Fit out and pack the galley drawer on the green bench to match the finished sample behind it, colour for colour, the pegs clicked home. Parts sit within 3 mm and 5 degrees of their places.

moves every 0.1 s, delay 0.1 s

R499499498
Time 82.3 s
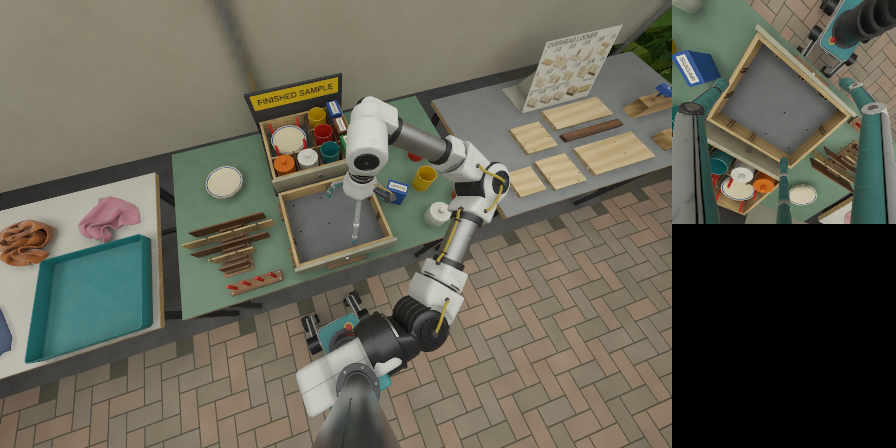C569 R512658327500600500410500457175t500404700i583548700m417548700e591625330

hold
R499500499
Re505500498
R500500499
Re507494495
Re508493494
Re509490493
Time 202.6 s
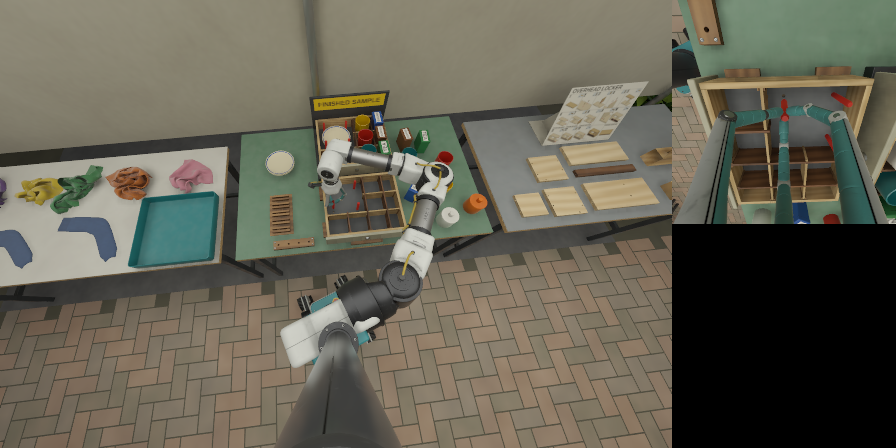C569 R494740376502600502543497590007t500492698i509505699m490506699e579664356

Re501502499
hold
hold
hold
R500500498
R501501498
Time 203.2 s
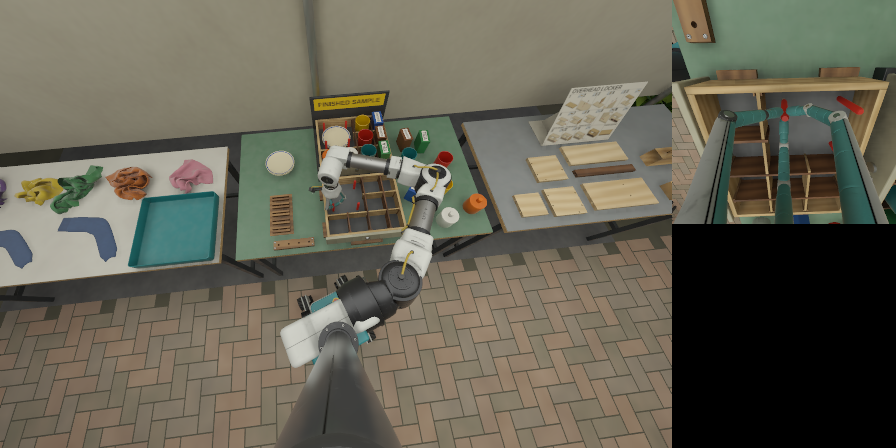C569 R494746376502600503543497590007t500492698i509505699m490506699e579666356

R501503498
R501504498
R500506499
R500507499
hold
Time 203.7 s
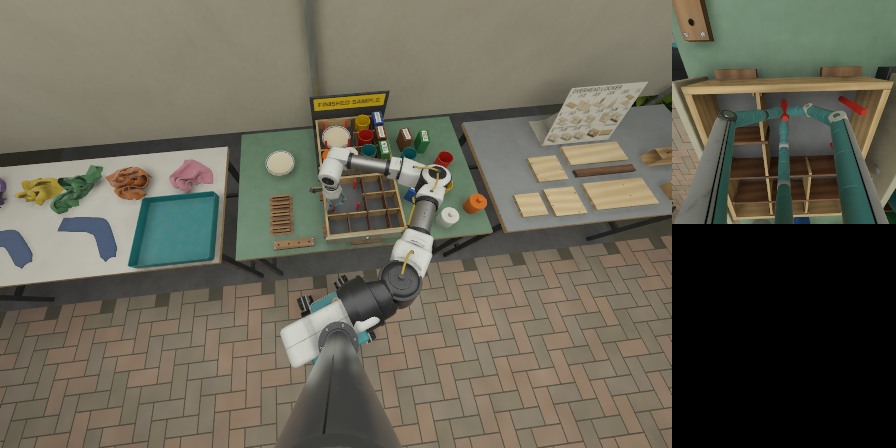C569 R495748376502600503543497590007t500492698i509505699m490506699e580666356

R500503499
hold
hold
hold
R500504499
R500506499
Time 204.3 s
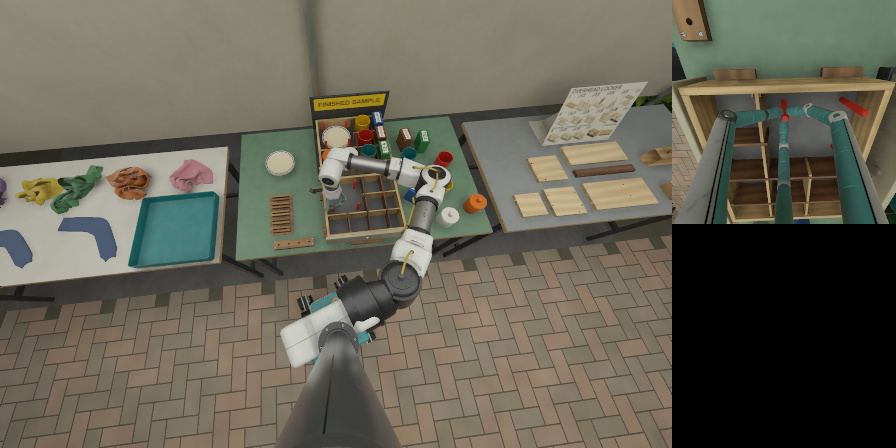C569 R495749376502600503543497590007t500492698i509505699m490506699e579667356

R500510499
R500511499
R501511499
R500507500
R501502500
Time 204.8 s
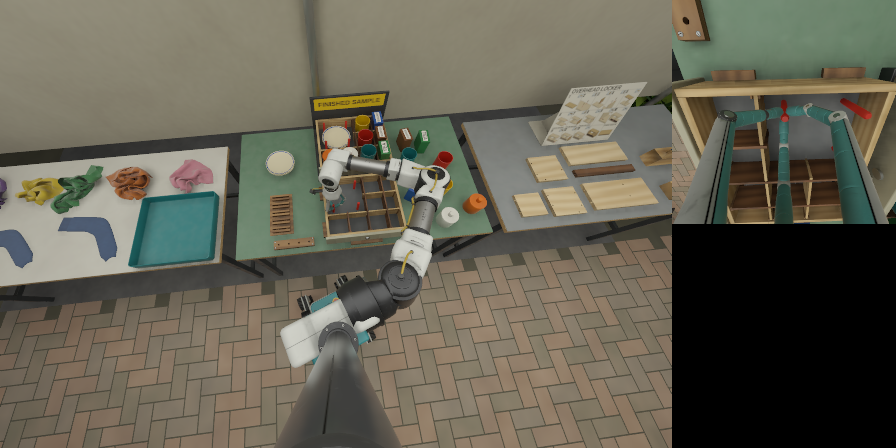C569 R494751377502600503543497590007t500492698i509505699m490506698e579668357

R501498500
R501499500
R501502499
hold
hold
R500502499t500508497i485493494m514493494
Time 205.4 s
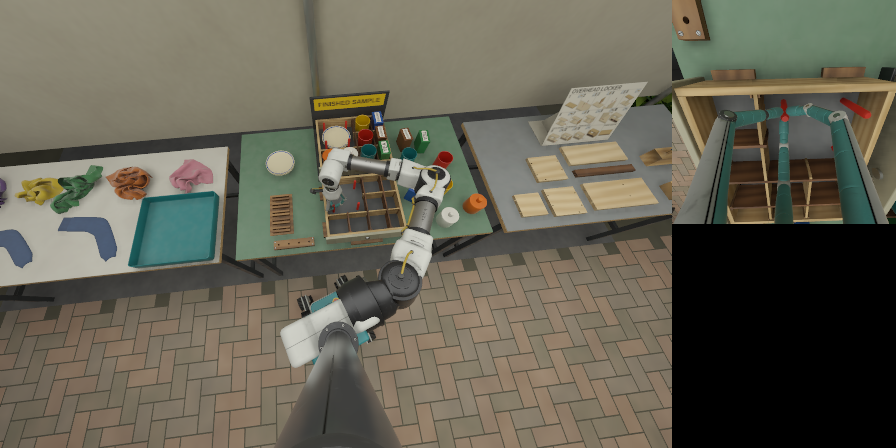C569 R495750376502600503542497590007t500492698i509505699m490506698e580668356

R500501499t500503499i495498498m505498498
R500500498t500499500i501500500m499500500
R500497498t500499500i501501500m499500500
R500485498t500498500i501501500m499501500
R503471499t500499500
R516460502500501500500t500497500i502501500m497502500
R532459505t500490500i508504500m492505500
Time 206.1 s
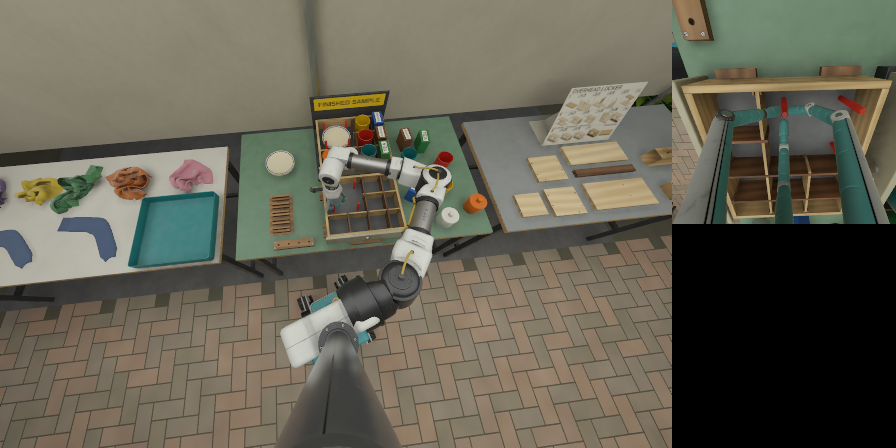C569 R495746376502600503543497590012t500489699i511507699m488507699e580666356

R550469509499502500500t500484501i513507501m487507501
R561481511t500481501i515509500m485509501
R566490513499502500500t500482500i515509500m484509500
R567494513t500483500i515509500m484509500
R567496514500502500500t500483500i515509500m485509500
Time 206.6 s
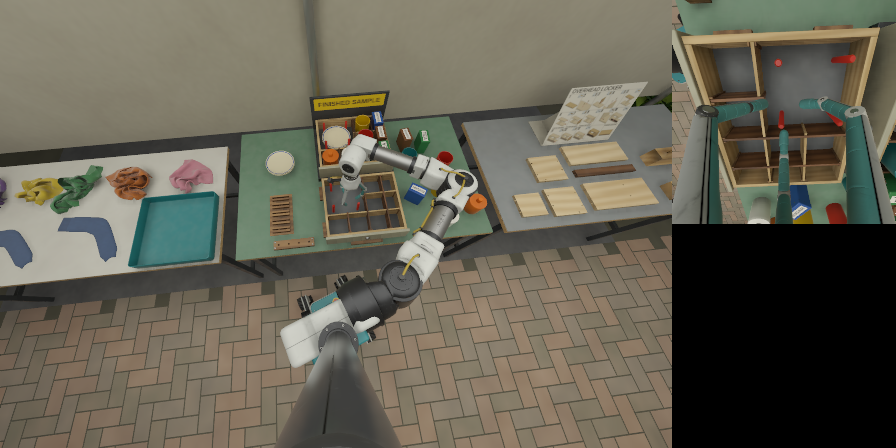C569 R519736381501600502545498589067t500460699i534520699m464520699e599660344

R567498515i511506500
R567498515500502500500m496502500
R568498516
R567499515500502500500
R566499515
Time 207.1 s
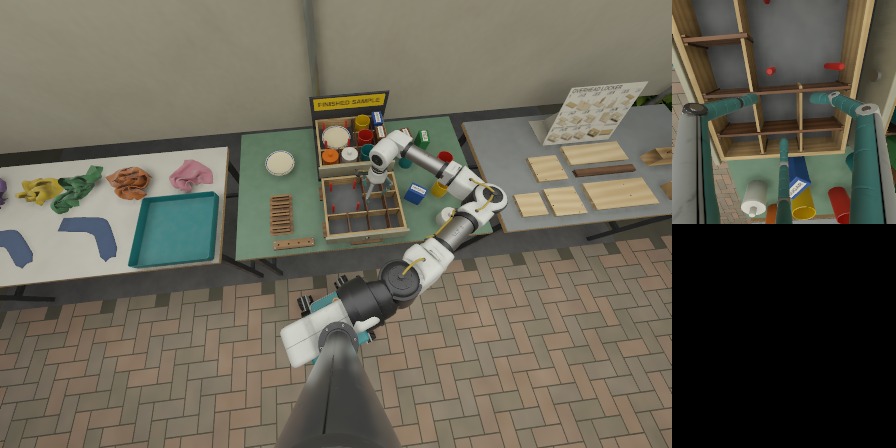C569 R543735386501600501547498589089t500449699i544525699m455526699e611657332

R566497515500502500500
R567496516
R568496515
R568497514500501500500
R568499512
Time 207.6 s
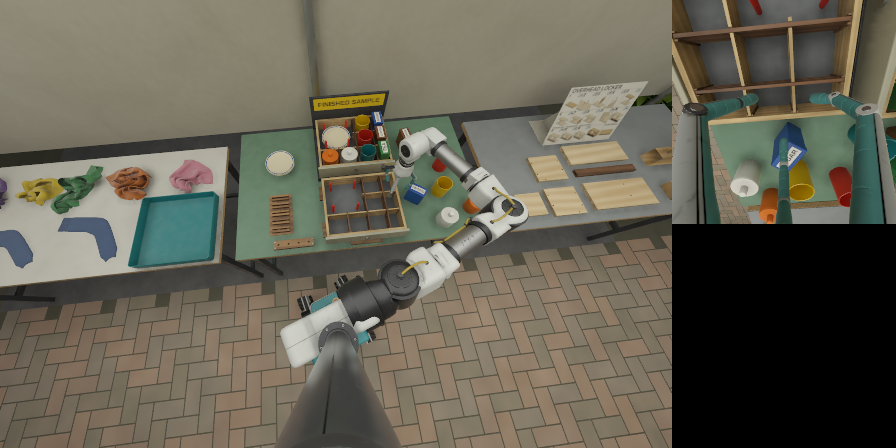C569 R570735393500600501548499588089t500449699i544525699m455526699e619654320

R568500512500502500500
R564504512
R558507511500502500500
R543513508
R528515504
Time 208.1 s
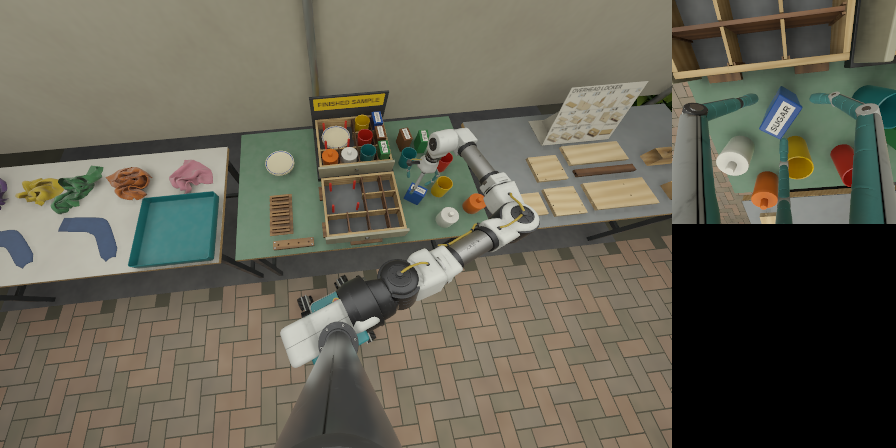C569 R596737398500600500550500587089t500449699i544525699m455526699e623651313

R514512501500501499500
R505507499
hold
hold
hold
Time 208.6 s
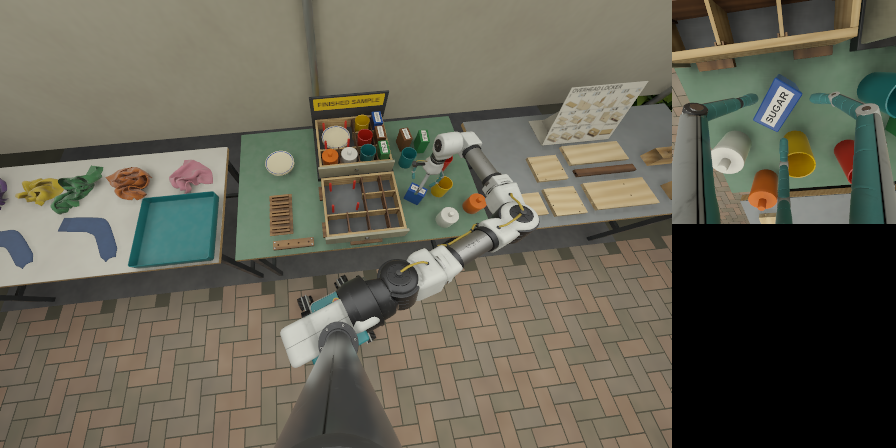C569 R601741399500600500551500586089t500449699i544525699m455526699e623652313

hold
hold
R499497498
R498497498
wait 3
R499506499
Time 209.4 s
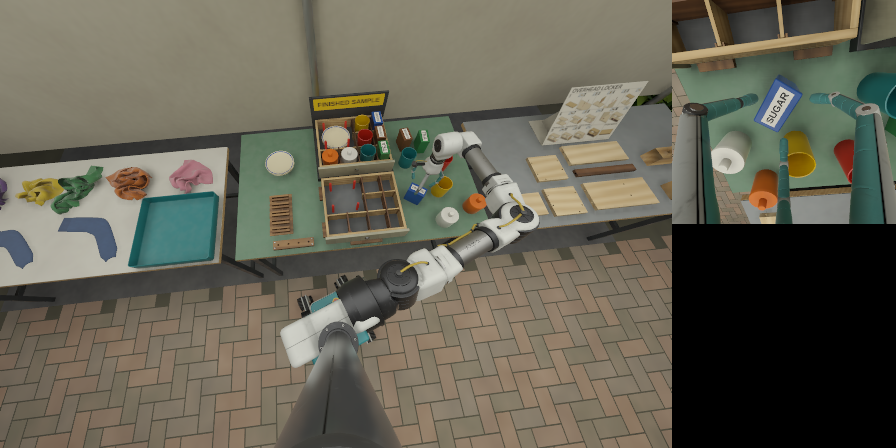C569 R601741399500600500551500586089t500449699i544525699m455526699e623651313

R500514498
R500520498
R500520497t500503500i498499500m503499500
R500515498t500508500i493496500m507496500
R500509498t500512500i490494500m510494500
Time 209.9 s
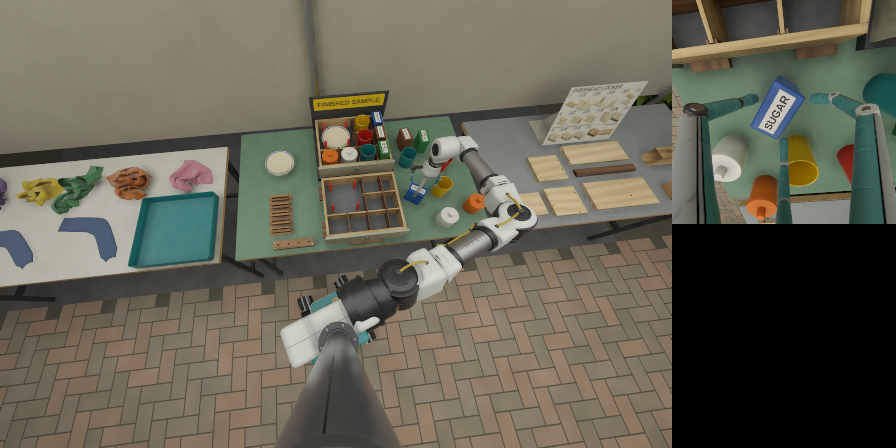C569 R601747398500600500551500586086t500451699i543525699m457525699e622652314

R500504498t500512500i490494500m510494500
Rt500501500i490494500m510494500
Rt500501500i499499500m501499500
Rt500514497i489493497m511492497
Rt500527494i477485493m523485493
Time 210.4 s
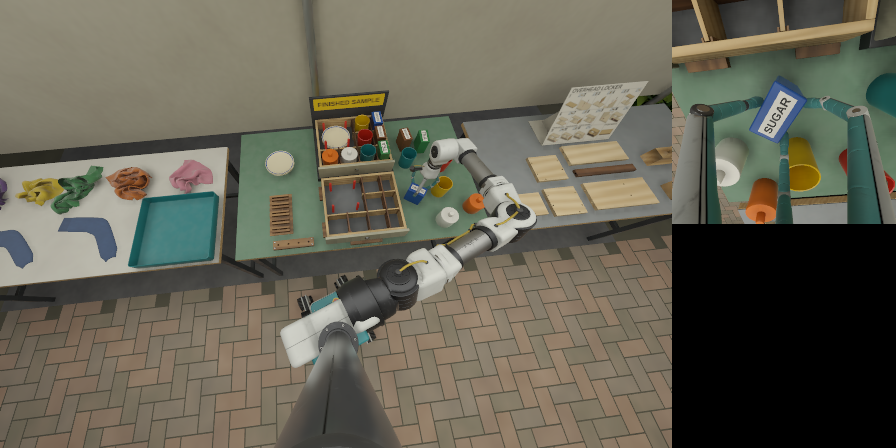C569 R601749398500600500551500586064t500459700i532519700m468519700e622652314

Rt500533491i468479488m532479488
R499493499i476478491m525478491
R499487499t500535491i483475492m517475492
R499479499t500534492i488474494m511475494
R500473499i489473493m510474493
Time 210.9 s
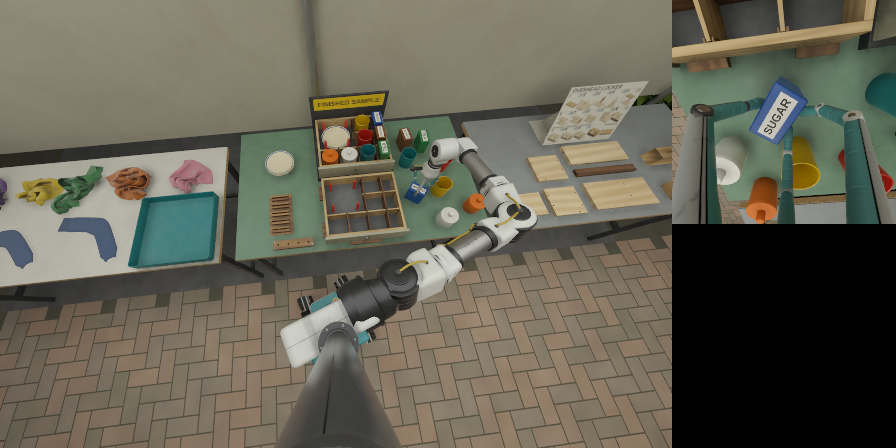C569 R601747398500600500551500586045t500461699i517518696m484518696e622652314

R500469499
R500468499t500535491i491473493m509474494
R499476499i492473493m508474494
Ri493472493m506474494
R499494498i493473494m505474495
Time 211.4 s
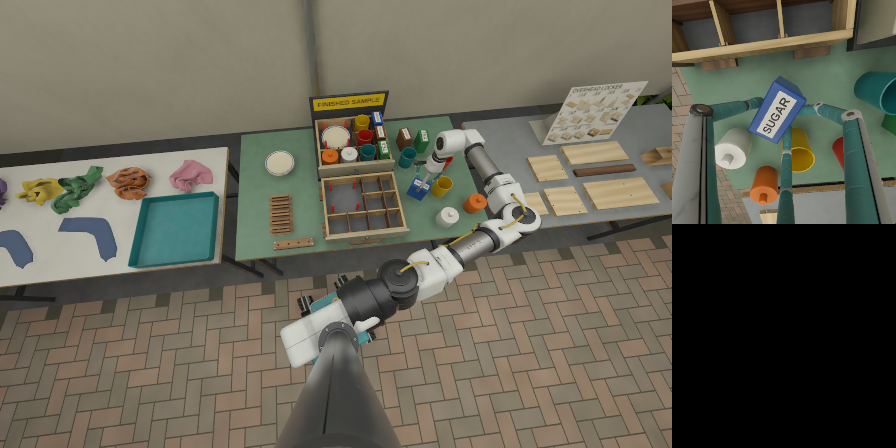C569 R601737399500600500551500586045t500459699i518516697m483516697e623651312

Ri494473494m504474495
Ri496472494m503473495
hold
R499491499500503501500
R499479499500507501500
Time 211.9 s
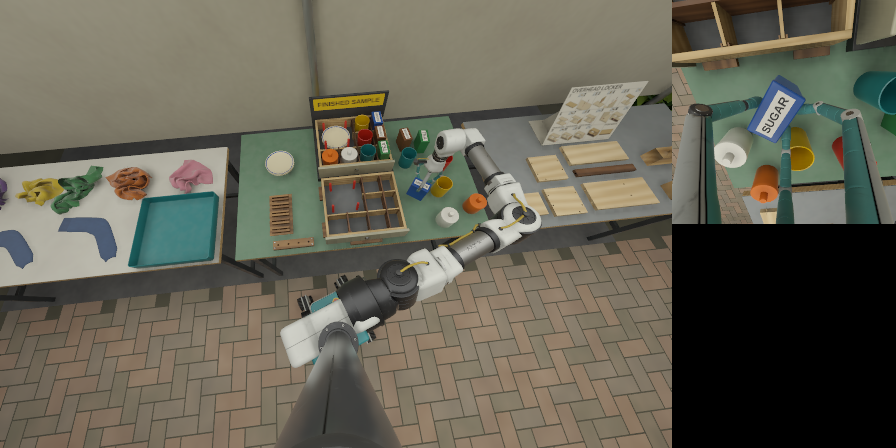C569 R601737398500600500551500586045t500458699i518514697m483514697e623651312

R494462501500516501500
R486448503500524500500
R473444508499532500500
R458450514499538500500
R446464520499538500500
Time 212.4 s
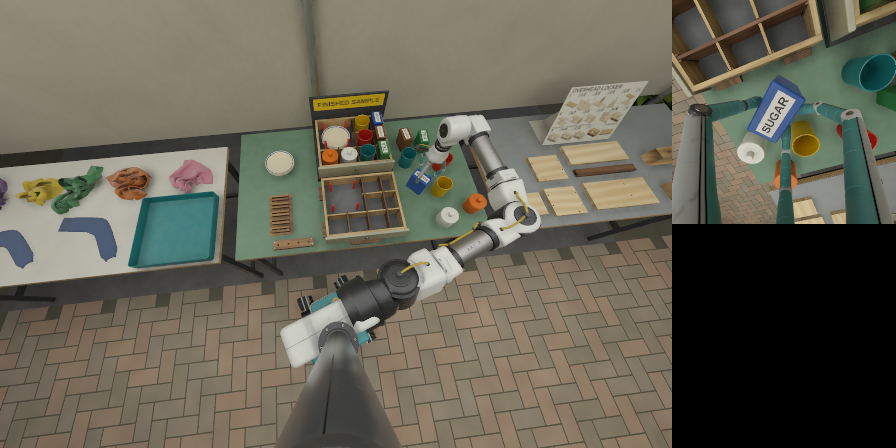C569 R596721401499600500573501568045t500458699i518514697m483514697e622650313

R436480523499535500500
R436495523499531500500
R441506520499530500500
R456514515499527500500e478508528
R473522508500522500500
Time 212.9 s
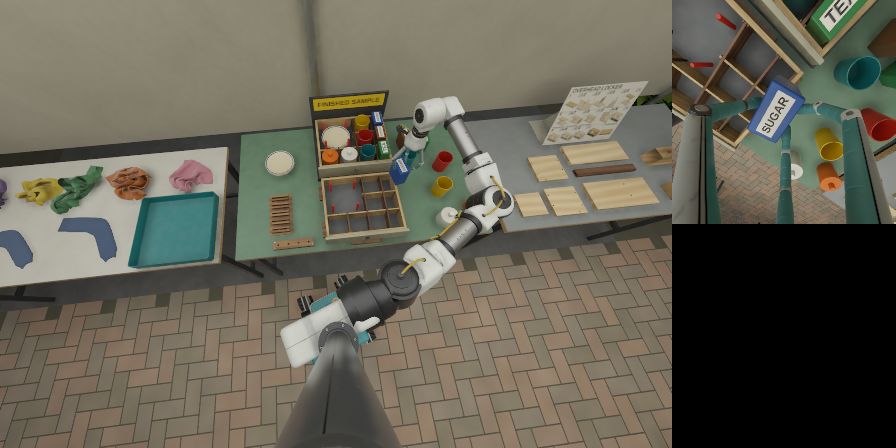C569 R573716409499600498596502528045t500458699i518514697m483514697e613655329

R488528503501514500500
R497530500t500538490i495474494m502474494
R499525499
R500515499500501501500
hold
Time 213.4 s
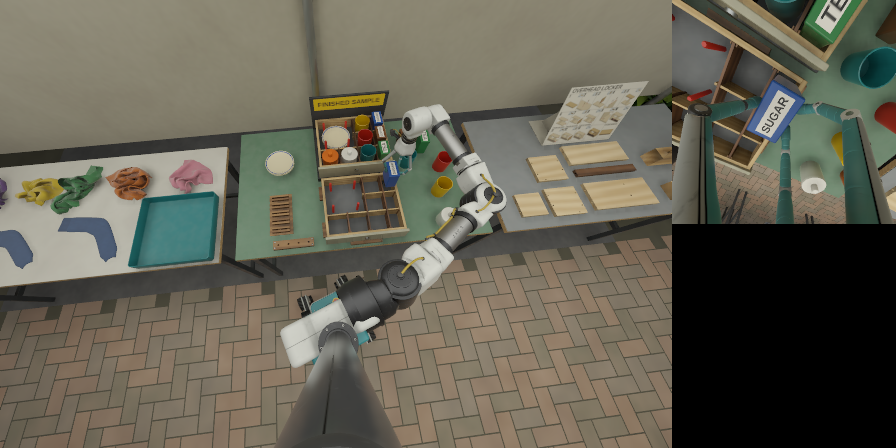C569 R569727412499600499599501512045t500457699i518514697m482514697e610657332

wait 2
R499498498
hold
R500498498
R501499498
R501502498
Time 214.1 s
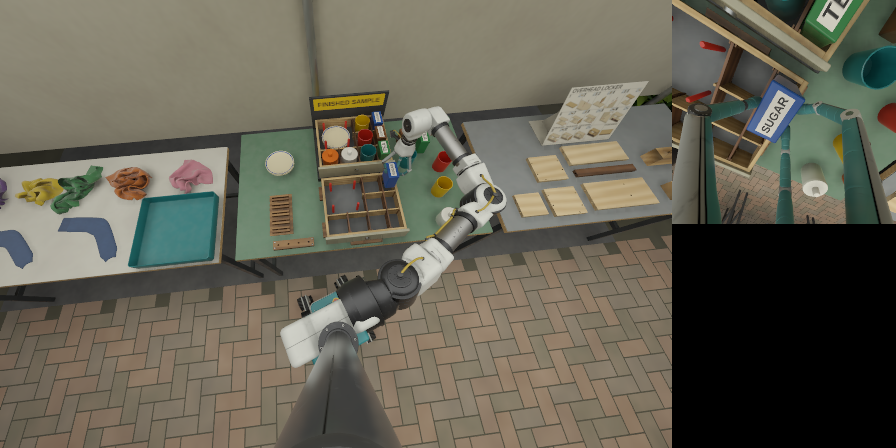C569 R569728411498600499599502511045t500457699i518514697m482513697e610658332

R500505498
R500508498
R500510498
R500509498
hold
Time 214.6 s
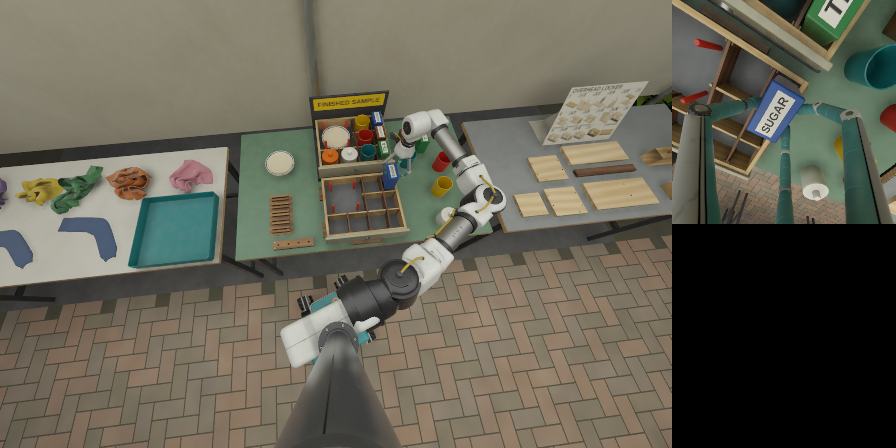C569 R569732411498600499599502511045t500457699i518514697m482513697e610658332

hold
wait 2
R499502498500500499500
R499508499
R498516498t500539490i496475495m502475495
R499522498
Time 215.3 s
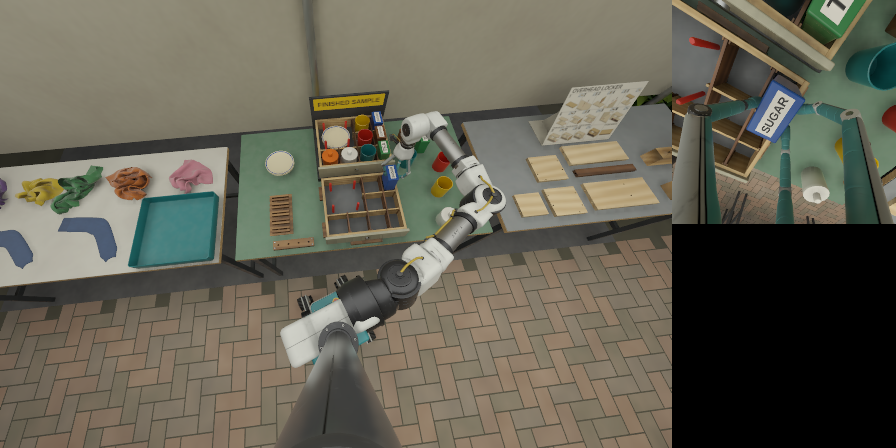C569 R569734411499600499599501511045t500457699i518514697m482513697e610659332

R499525497
R499524497
R498519498
R498513498
R499507499
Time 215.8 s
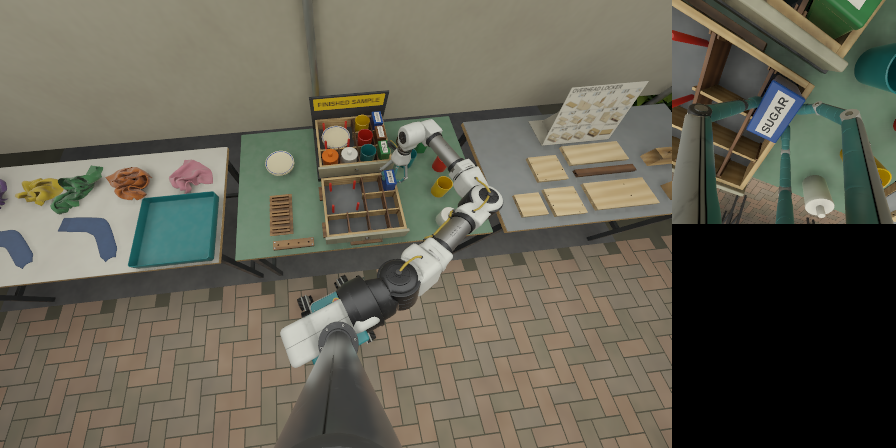C569 R569744411499600498599501511045t500458699i518514697m482514697e610661332

hold
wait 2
R499501499t500520496i496492498m504492498
Rt500501500i500500501m501500500
Rt500499500i501500500m499500500
R500499498t500498500i502500500m498500500
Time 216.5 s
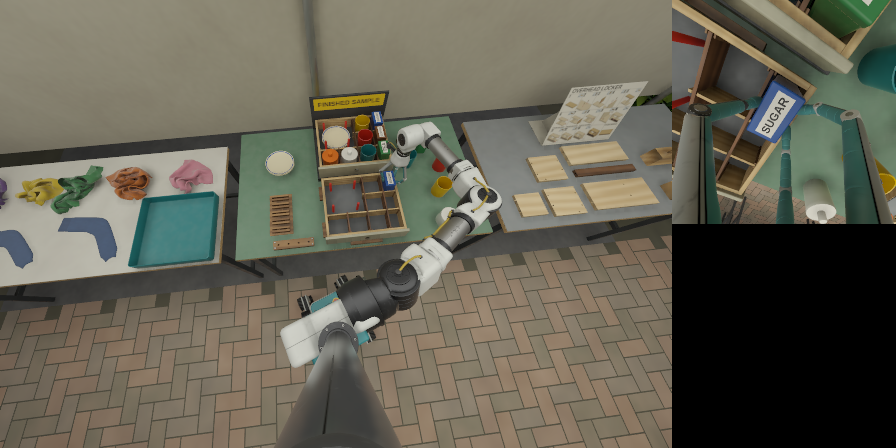C569 R569746411499600499599501511047t500457699i517516697m482515697e610661333

R499496498t500498500i503500500m497500500
R499491498t500498500i504500500m497500500
R499478498t500492500i515505501m485506501
R503467498t500498500i512504501m488504501
R520463497500501500500t500494500i515506501m485506501
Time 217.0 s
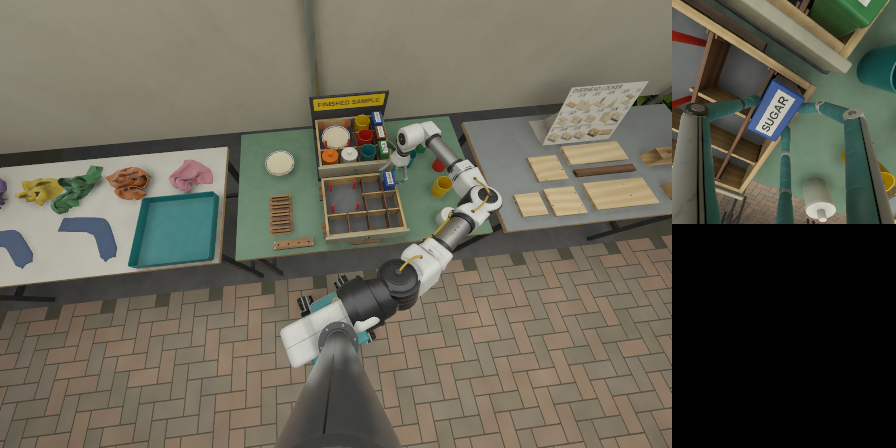C569 R569744411499600499599501511059t500451699i524517698m476517698e610661332

R540468496500502499500t500491501i514506501m487506501
R559479495500503499500t500489501i514507501m486507501
R567487495500503500500t500494500
R570493495500503500500t500500499
R571496495501503500500t500503500
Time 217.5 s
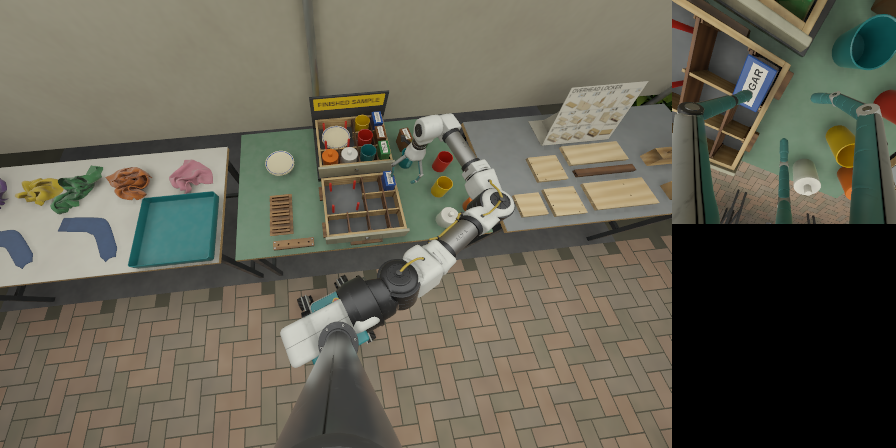C569 R584733410499600499600501509099t500439700i546527700m454527700e615657326

R572498495501503499500t500504500
R573498493501503499500t500504500
R574500492501503499500t500503500
R574504491501503499500
R567512492501503499500
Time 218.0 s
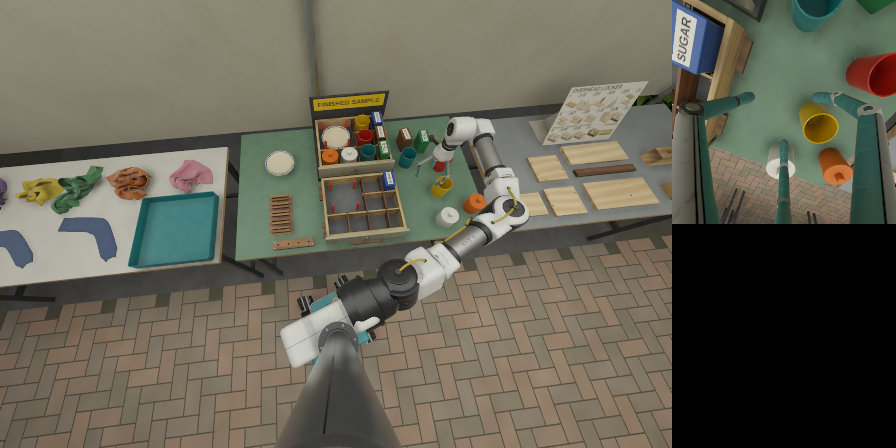C569 R613733408499600499600501505097t500444699i547528700m453527700e620653318

R558519494500504499500
R540524496
R523525498501503499500
R510518498
R504509498
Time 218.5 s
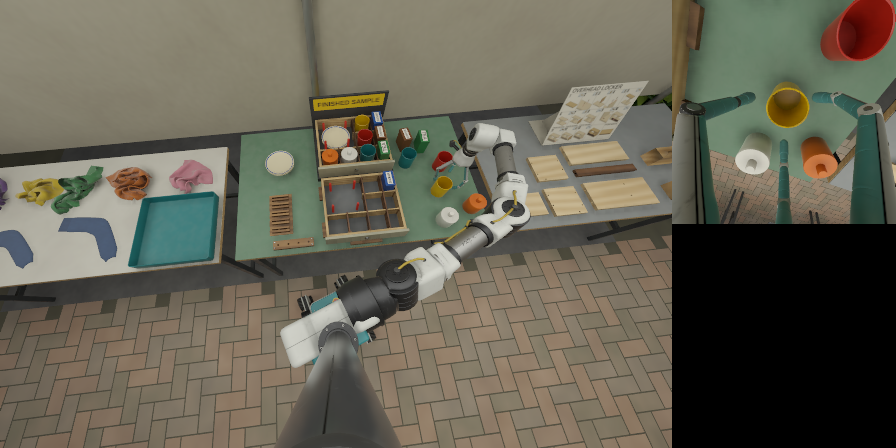C569 R635741406499600499600501500097t500445699i547528700m453527700e620654318

hold
R499499498500500500500
hold
hold
hold
R499506499
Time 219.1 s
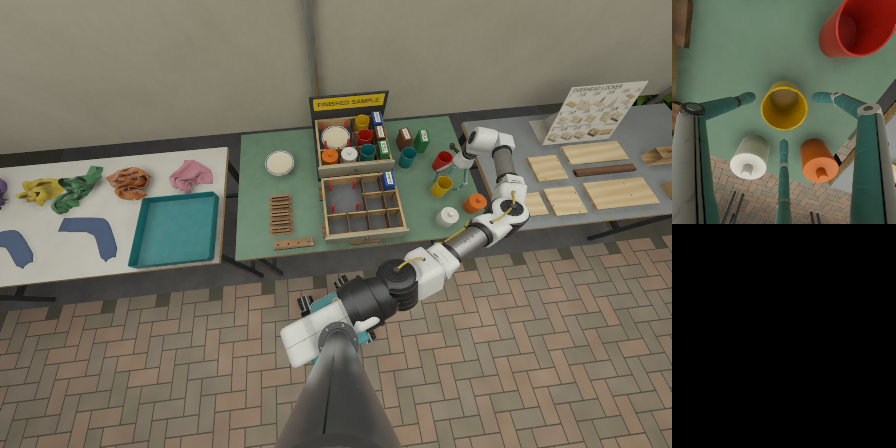C569 R636743406500600500600500500097t500445699i547528700m453527700e620654318

R499513499
R499518499
R499518500t500503500i498498500m502499500
R499513500t500509500i493496500m507496500
R499508499t500512500i490494500m510494500
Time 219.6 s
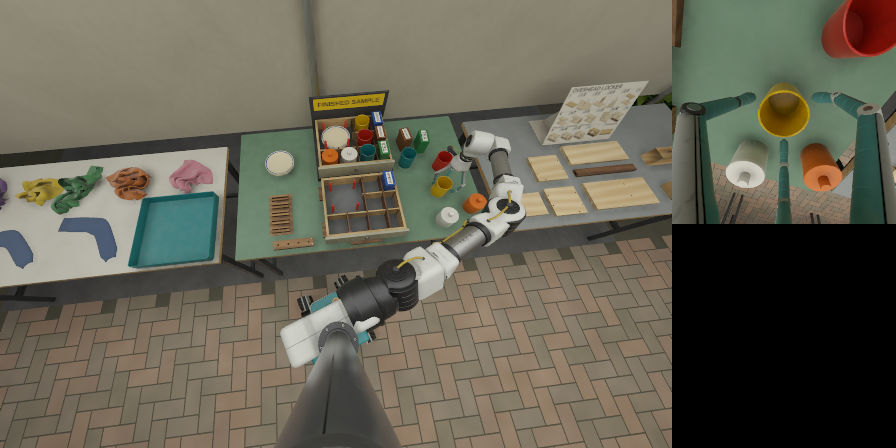C569 R636749407500600500600500500094t500447699i546527700m454527700e619656319

Rt500505500i497498500m504498500
Rt500508499i490494499m510494499
Rt500519497i477487495m524486495
R499497498t500529494i464479490m536479490
R499493498t500530493i464479489m537479489
R499486497t500526495i467480491m533480491
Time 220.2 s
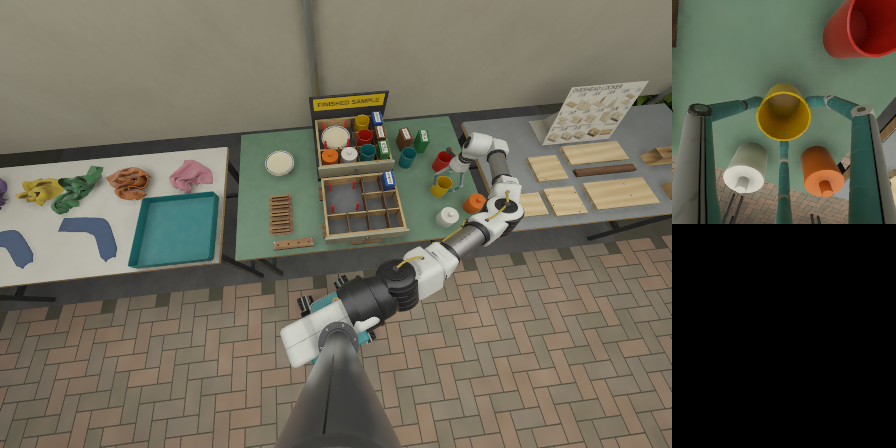C569 R636751407500600500600500500072t500458699i537521699m463522699e618656320

R499479497t500523495i470481492m530481492
R499473497t500521496i472483493m527482493
R499469498t500520497i474483494m526482494
R499469498t500519497i475484494m525483494
R498476498m525484494
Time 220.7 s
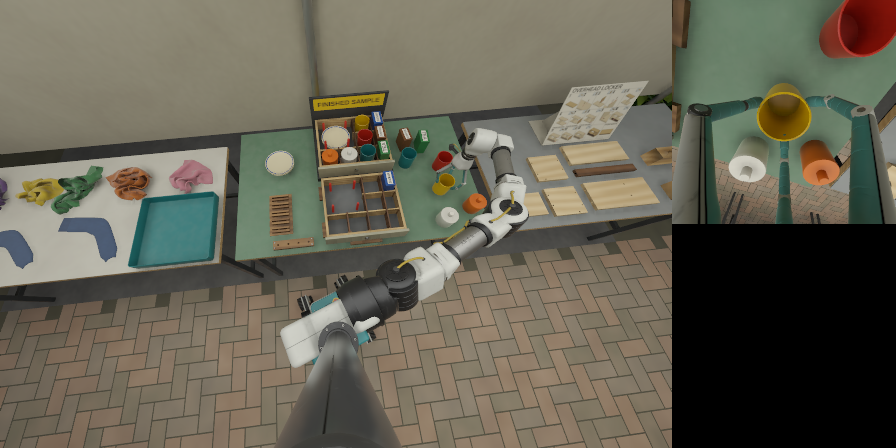C569 R636744406500600500600500500072t500458698i536522699m463522699e620654318

Rt500519497i476485494m524484494
R499494498t500518497
hold
hold
hold
R498485498
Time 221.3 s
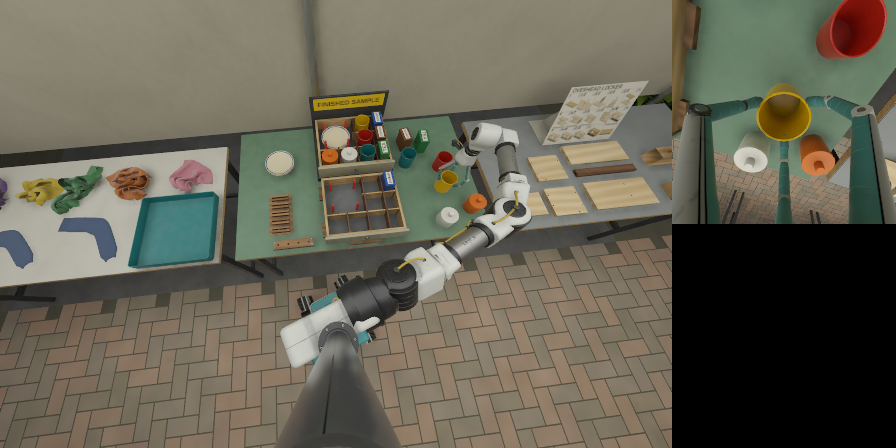C569 R636738406500600500600500500072t500458699i536522699m463522699e620653317

R496472498
R489454499
R479445499
R463446499
R449455498
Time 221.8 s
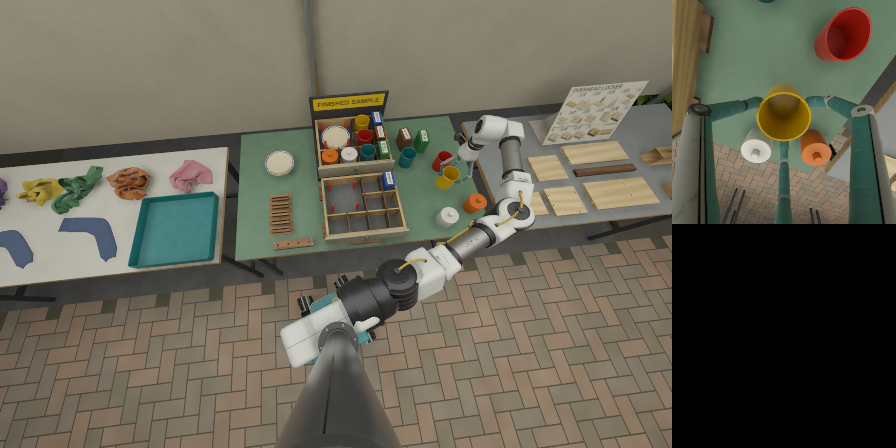C569 R633727407500600500600500500072t500458699i536522699m463522699e620651316

R437471498
R431484498
R427492499
R425495500
R424496500
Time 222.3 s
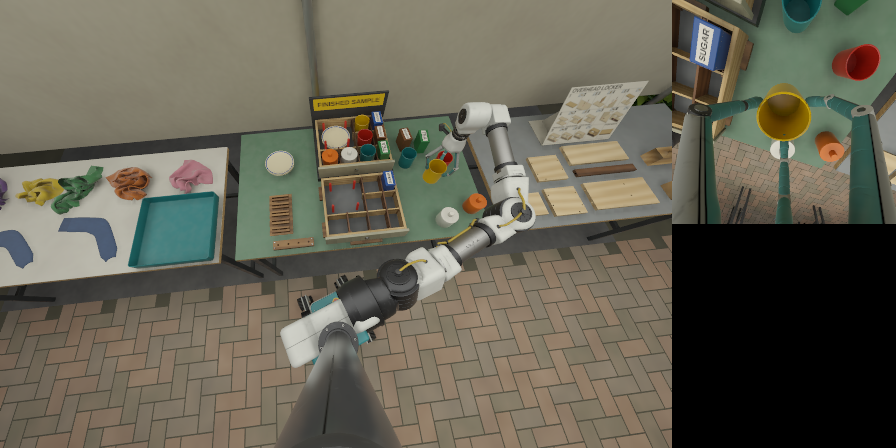C569 R610716407501600500600499500072t500458699i536522699m463522699e620651317

R424498500i477484494
R425499500e484508526
R425500500e481507528
R426500499500500500500e479506528
R426500498
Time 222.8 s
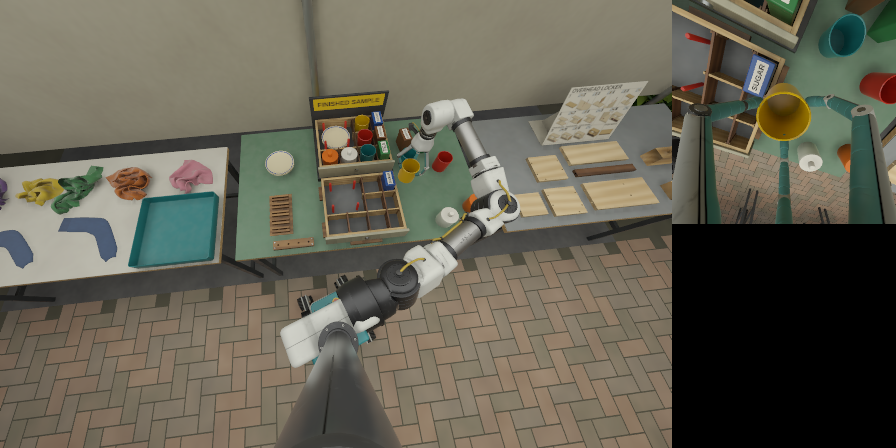C569 R580716408500600500600500500072t500458699i537521699m463522699e615655326

R426502498
R428507499
R439518499
R455530499
R474535499
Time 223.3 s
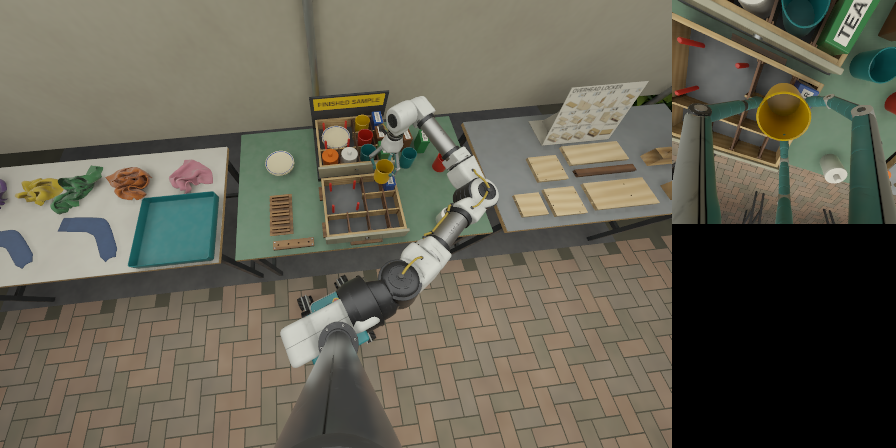C569 R551718408501600500600499500072t500458699i537521699m463522699e605658338

R489533498t500519497i476484494m524483494
R497521498
hold
R500502498
hold
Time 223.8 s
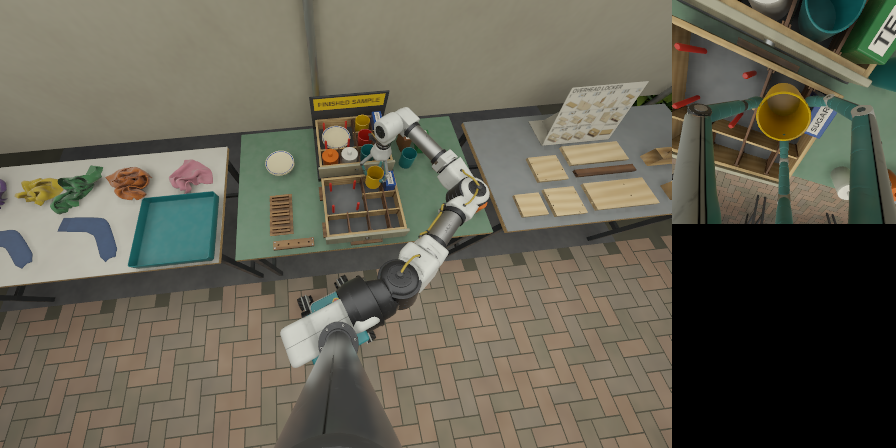C569 R545730408501600500600499499072t500458699i537521699m463522699e602661340

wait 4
R500498498
hold
hold
R499508498
R499517498
R499528498
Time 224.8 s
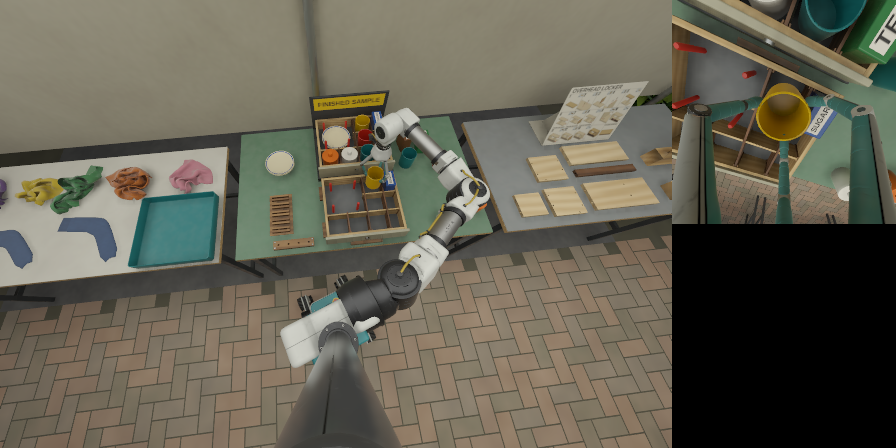C569 R545730408500600500600500500072t500458699i537521699m463522699e603662340

R498532499
R498532499i477483494
R498529499
R499523498
R499517499
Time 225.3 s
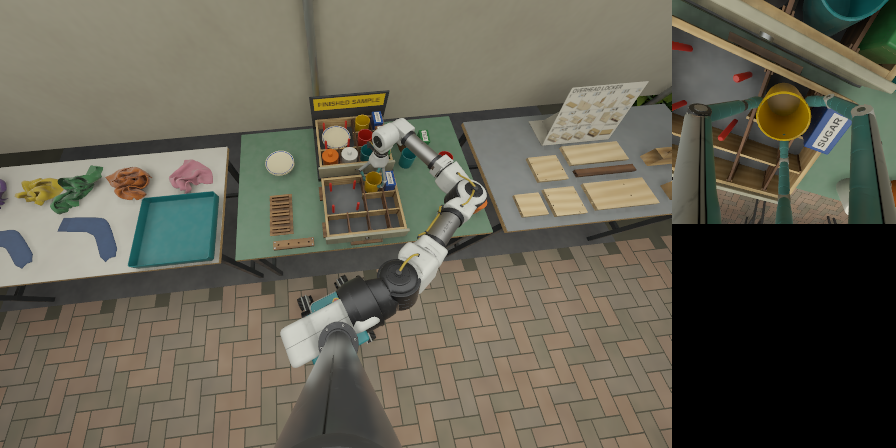C569 R545743408501600500600499499072t500458699i537521699m463522699e602665340

R500510499
hold
hold
hold
R499500498t500510499i488491498m512491498
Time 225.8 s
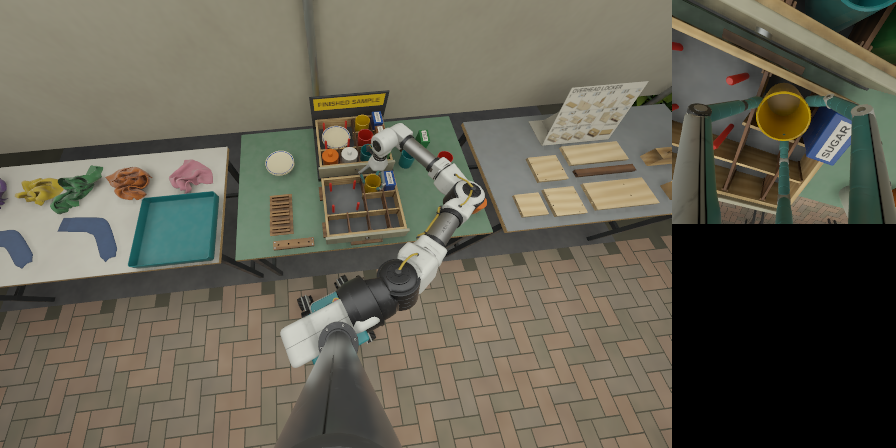C569 R545748408500600500600500499073t500457699i537521699m463522699e602666340

Rt500501500i500500501m500500501
Rt500499500i501501500m499501500
R499499498t500499500i501501500m499501500
R499497498t500498500i501500500m498500500
R499491499t500497500i502501500m498501500
R499478499t500494500i506503500m495502500
R502465498t500503501i498499500m503498500
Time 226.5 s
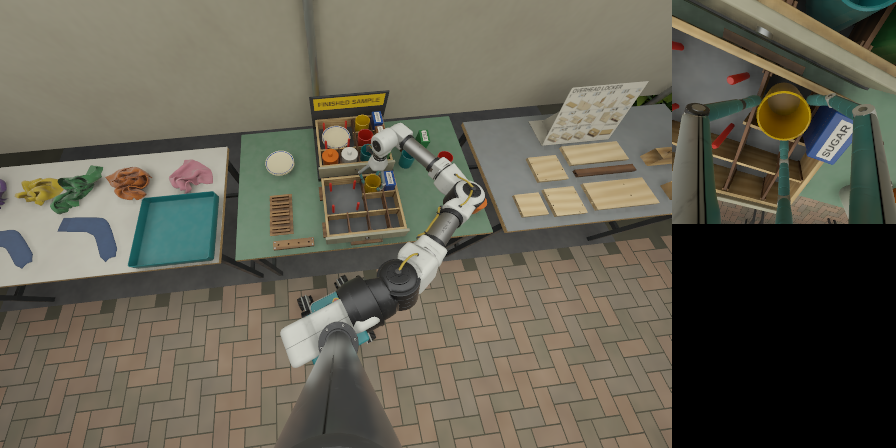C569 R545747408500600500600500500080t500453699i540523699m460523699e602666340

R516459492t500511501i491495500m509495500
R533461483t500512500i490494500m510494500
R550471475t500512500i490494500m510494500
R559482469t500511500i490494500m510494500
R563492467t500503499i495497499m504497499
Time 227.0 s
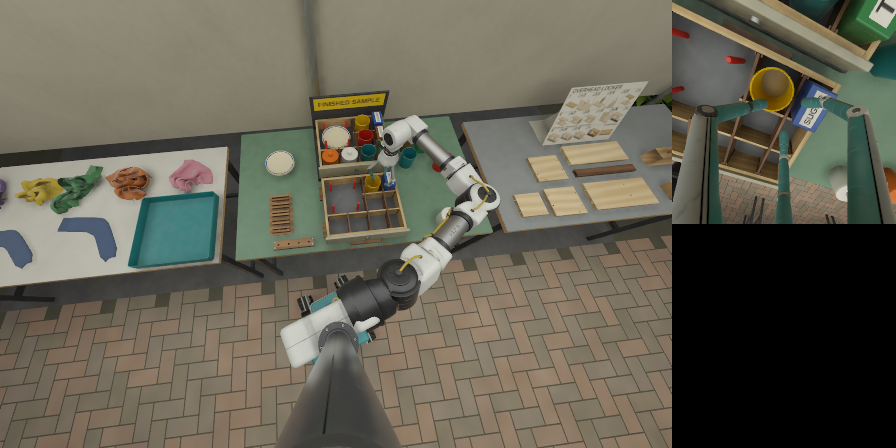C569 R555733403500600500600500499054t500468700i530517700m471517700e609661334

R564498466t500512497i484491496m516491496
R565500467t500503500i497498500m503499500
R565499467t500508499i491495498m509495498
R566498467t500496502i505503502m495503502e524476450
R566498466
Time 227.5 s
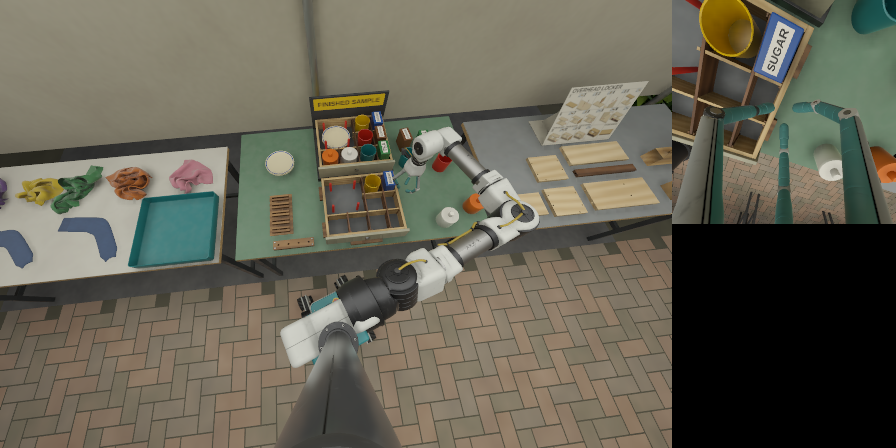C569 R581733390500600500600500500028t500478698i517510697m483510697e622650314

R566497465
R566497465
R565497465
R565499466
R565501467e506488462
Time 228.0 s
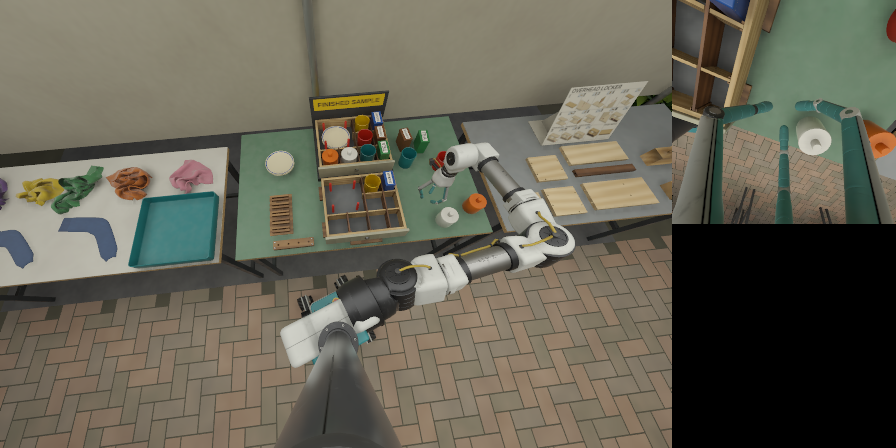C569 R608733377500600500600500500039t500474700i523513699m478513699e629641294

R564503469
R561509471
R555517474500500500500
R540523481
R524524489
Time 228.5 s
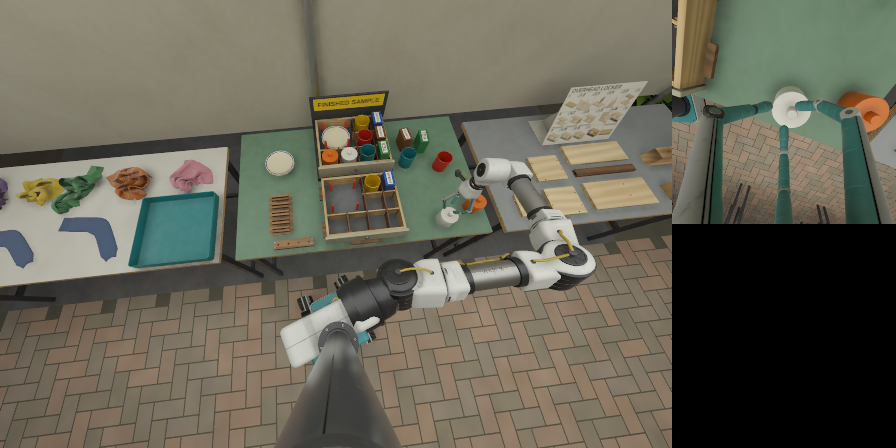C569 R632736366500600500600500500039t500474700i523513699m478513699e631637280

R510517495
hold
hold
hold
hold
R499499499
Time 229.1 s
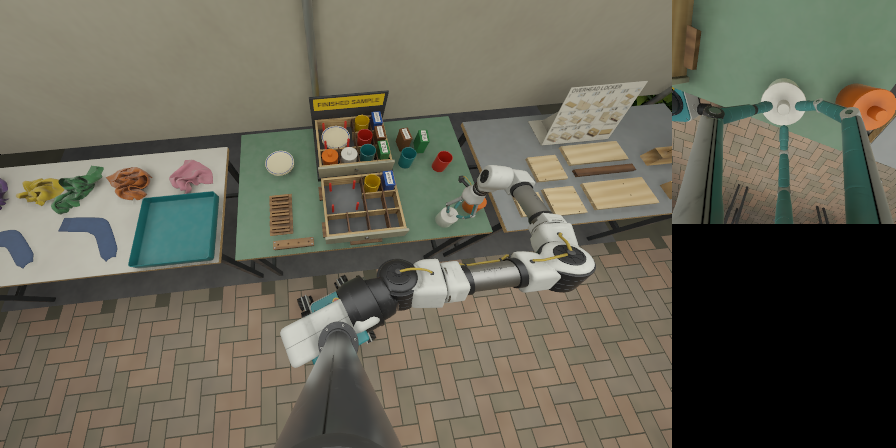C569 R636742364500600500600500500039t500474700i523513699m478513699e631637279

hold
R498499499
R498499500
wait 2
R498506500
R498512500
R497517500
R498516500t500503500i498499500m502499500e500509509
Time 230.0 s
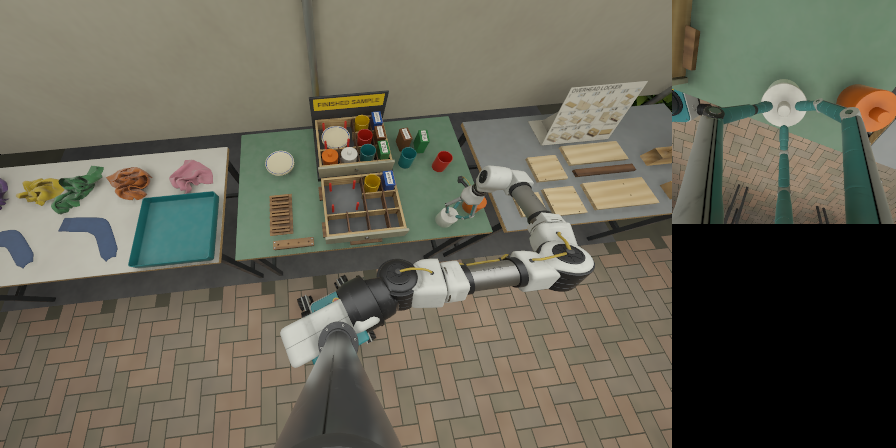C569 R636744364500600500600500500039t500474700i523513699m478513699e631638280

R498512499t500509500i493496500m507496500e501511507
R499508499t500513500i490494500m510494500e500507505
Rt500511500i490494500m510494500e500504505
Ri496498500m500499500
Rt500506497i493496497m507496497
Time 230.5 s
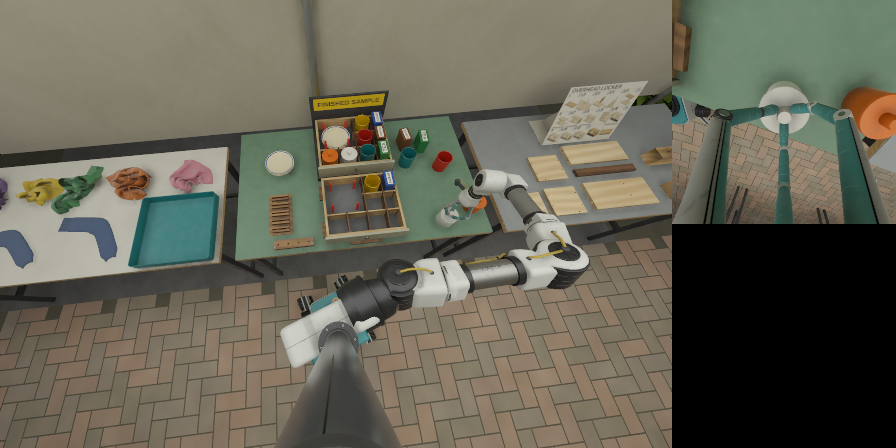C569 R636749364500600500600500500020t500485700i515508700m485509700e631639281

R499499499t500516493i480489491m521488491
R499495499t500525489i470482485m532481484
R499488499t500519493i476486489m526485489
R499480499i475486489
R499473498
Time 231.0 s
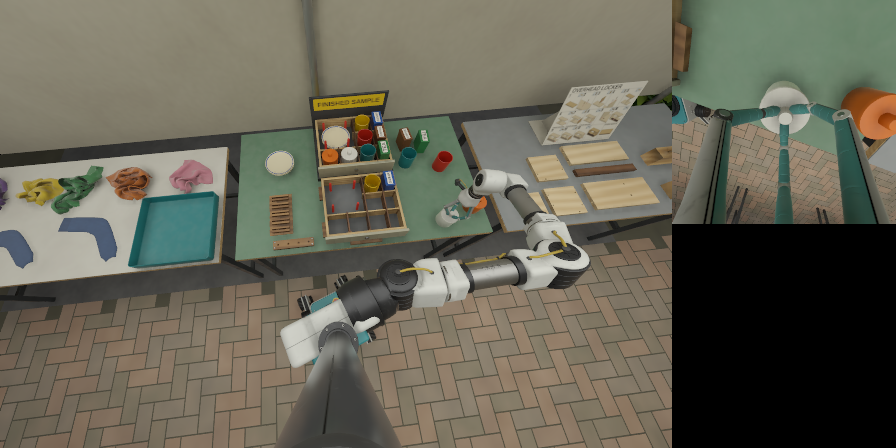C569 R636748364500600500600500500017t500487698i514508699m486509699e631639281

R500469498m526484488
R500469498t500521492i472483486m530482486e500497496
R499477499t500524491i468482484m533481484e500500499
R499486499t500526489i465480482m536479481e501504499
Re501505502
